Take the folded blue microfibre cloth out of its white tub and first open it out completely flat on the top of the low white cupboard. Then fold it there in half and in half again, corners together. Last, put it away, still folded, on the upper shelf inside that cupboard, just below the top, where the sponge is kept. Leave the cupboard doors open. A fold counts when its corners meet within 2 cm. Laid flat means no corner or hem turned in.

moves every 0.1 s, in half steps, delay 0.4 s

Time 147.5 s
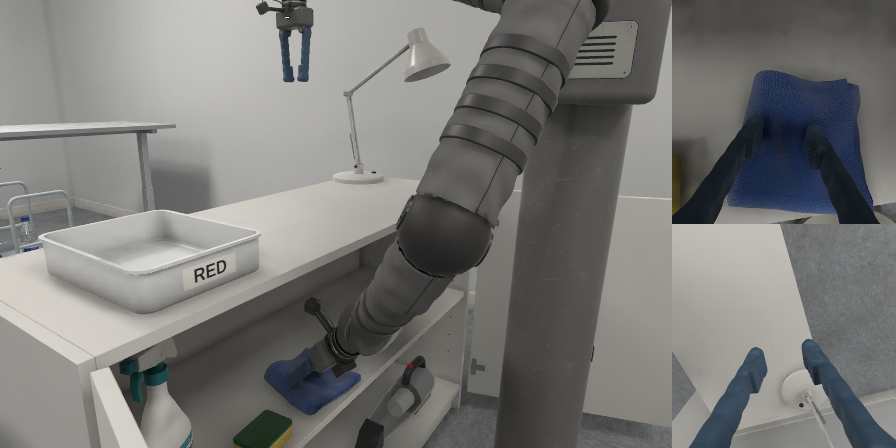C515 R474489569500600500428500569040e557423569 L483643463454572553576500566046e530537373

L500506500
hold
hold
L500504500
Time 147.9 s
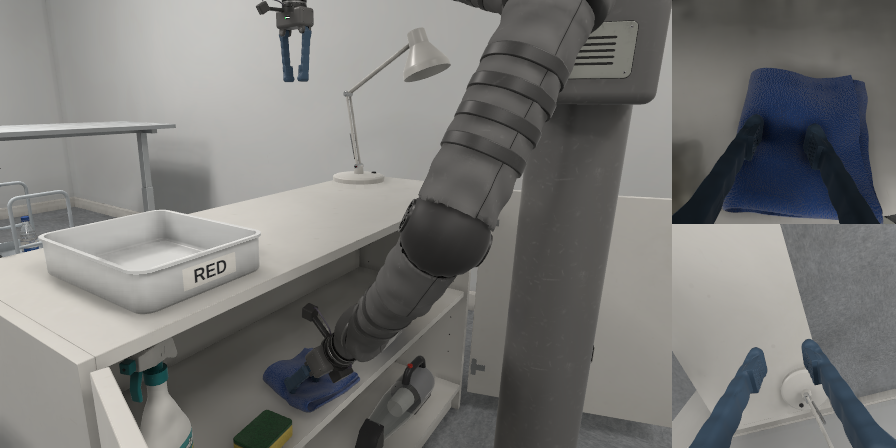C515 R474489569500600500428500569040e557423569 L482645463454572552575500566046e531538374

L500502500
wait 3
L500504500500500500490
L500504500500500500490
L500504500500500500490
hold
hold
L502502499500500500490
L502502499500500500490
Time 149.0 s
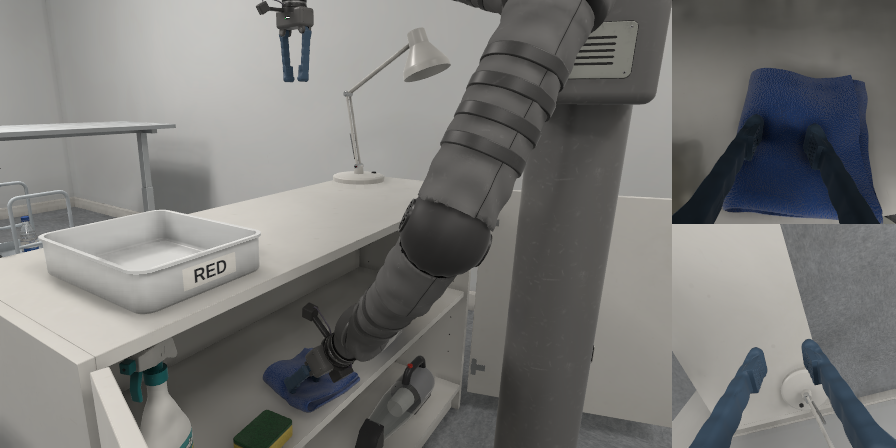C515 R474489569500600500428500569040e557423570 L482645463454572552575500566045e531538374

L502502499500500500490
L502504499499500498490
L502504499499500498491
L500502500499500498491
